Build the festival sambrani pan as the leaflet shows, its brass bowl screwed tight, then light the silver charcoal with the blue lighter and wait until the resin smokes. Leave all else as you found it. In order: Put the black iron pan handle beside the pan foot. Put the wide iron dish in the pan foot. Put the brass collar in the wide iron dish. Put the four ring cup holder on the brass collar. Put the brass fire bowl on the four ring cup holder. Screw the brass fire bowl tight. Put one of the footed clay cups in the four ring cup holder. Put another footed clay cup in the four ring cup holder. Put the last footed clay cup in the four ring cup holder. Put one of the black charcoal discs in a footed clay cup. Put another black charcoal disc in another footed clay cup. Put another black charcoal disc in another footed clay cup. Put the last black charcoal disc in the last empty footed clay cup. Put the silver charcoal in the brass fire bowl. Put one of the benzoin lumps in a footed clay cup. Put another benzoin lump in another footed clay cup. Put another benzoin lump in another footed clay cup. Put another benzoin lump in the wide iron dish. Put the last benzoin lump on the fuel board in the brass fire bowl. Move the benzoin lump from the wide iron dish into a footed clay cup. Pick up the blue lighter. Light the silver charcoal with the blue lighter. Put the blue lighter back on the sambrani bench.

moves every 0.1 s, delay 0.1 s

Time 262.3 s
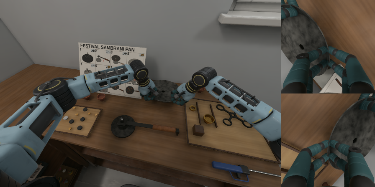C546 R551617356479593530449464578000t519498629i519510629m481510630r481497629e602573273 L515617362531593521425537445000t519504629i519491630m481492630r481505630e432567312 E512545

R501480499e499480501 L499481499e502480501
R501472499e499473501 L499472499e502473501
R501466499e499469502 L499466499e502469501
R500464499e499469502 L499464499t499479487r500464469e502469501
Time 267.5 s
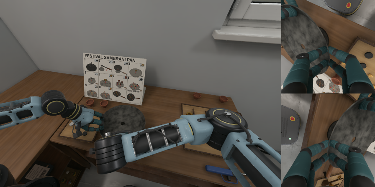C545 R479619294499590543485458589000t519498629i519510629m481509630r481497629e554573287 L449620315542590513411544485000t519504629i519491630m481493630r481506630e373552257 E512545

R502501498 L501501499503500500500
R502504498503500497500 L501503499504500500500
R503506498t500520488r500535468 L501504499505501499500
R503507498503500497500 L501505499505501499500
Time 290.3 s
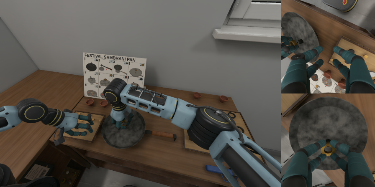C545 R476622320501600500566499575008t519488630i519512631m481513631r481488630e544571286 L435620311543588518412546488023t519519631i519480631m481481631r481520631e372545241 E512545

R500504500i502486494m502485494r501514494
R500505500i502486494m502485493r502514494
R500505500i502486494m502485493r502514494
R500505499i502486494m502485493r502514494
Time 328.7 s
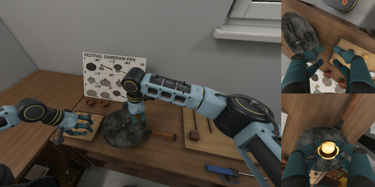C545 R494609321500600498538498407027t519479630i519522631m481523631r481478631e565558289 L439616313544588518412546489023t519519631i519480631m481481631r481520631e376542243 E512545

R462500496501478501500
R468502497501479500500
R479507498501482500500
R488512499501485501500
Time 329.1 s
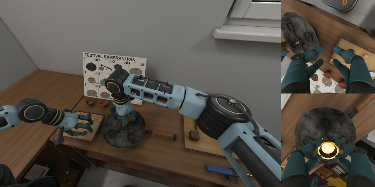C545 R481610320501600498562498421027t519479630i519522631m481523631r481478631e550558288 L439616313544588518412546489023t519519631i519480631m481481631r481520631e376542243 E512545

R496513499501489501500
R499510499501492501500i501476490m501476490r501524490
Ri501476490m501476490r501524490
R501502499500498500500i501476490m501476490r501524490
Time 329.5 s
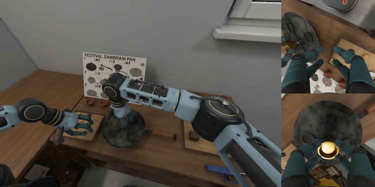C545 R480614320500600499570499428027t519479630i519522631m481523631r481478631e549559288 L439616313544588518412546489023t519519631i519480631m481481631r481520631e376542243 E512545

Ri501476490m501476490r501524490
Ri501476490m501476490r501524490
Ri501476490m501476490r501524490
Ri501476490m501476490r501524490
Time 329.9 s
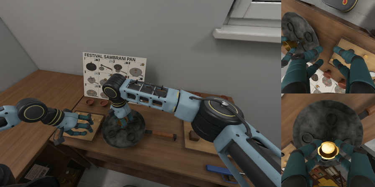C545 R480614320500600499570499429027t519479630i519522631m481523631r481478631e549560288 L439616313544588518412546489023t519519631i519480631m481481631r481520631e376542243 E512545

Ri501476490m501476490r501524490
Ri501476490m501476490r501524490
R501498498i501476490m501476490r501524490
Ri501476490m501476490r501524490
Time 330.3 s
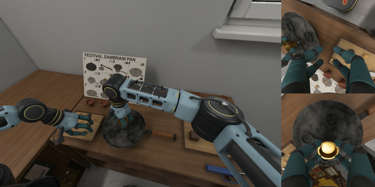C545 R480614320500600499570499429027t519479630i519522631m481523631r481478631e549560288 L439616313544588518412546489023t519519631i519480631m481481631r481520631e376542243 E512545

Ri501476490m501476490r501524490
Ri501476490m501476490r501524490
Ri501476490m501476490r501524490
R501499499i501476490m501476490r501524490
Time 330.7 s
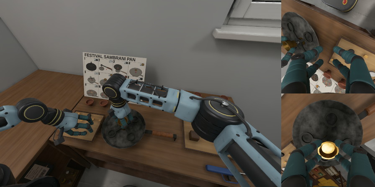C545 R480614320500600499570499429027t519479630i519522631m481523631r481478631e549559288 L439616313544588518412546489023t519519631i519480631m481481631r481520631e376542243 E512545

Ri501476490m501476490r501524490
Rt499513496i501476490m501476490r501524490
Ri501476490m501476490r501524490
R501499500i501476490m501476490r501524490
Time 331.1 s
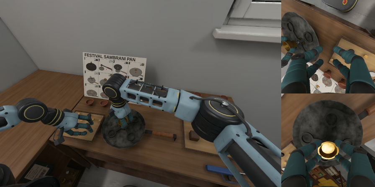C545 R480614320500600499570499429027t519479630i519522631m481523631r481478631e549560288 L439616313544588518412546489023t519519631i519480631m481481631r481520631e376542243 E512545

R501500500i501476490m501476490r501524490
R501501500i501476490m501476490r501524490
R501502500i502476490m501476490r502524490
R501502500i502476490m502476490r502524490
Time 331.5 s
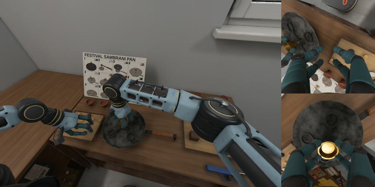C545 R480615320500600499570499429027t519479630i519522631m481523631r481478631e549560288 L439616313544588518412546489023t519519631i519480631m481481631r481520631e376542243 E512545

R501502499i502476490m502476490r502524490
R501502499i502476490m502476490r502524490
R501502499i502476490m502476490r502524490
R501502499i502476490m502476490r502524490
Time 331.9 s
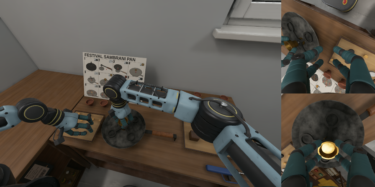C545 R480616321500600499570499429027t519479630i519522631m481523631r481478631e549560288 L439616313544588518412546489023t519519631i519480631m481481631r481520631e376542243 E512545

R501502499i502476490m502476490r502524490
R501503499i502476490m502476490r502524490
R501503499i502476490m502476490r502524490
R501503499i502476490m502476490r502524490
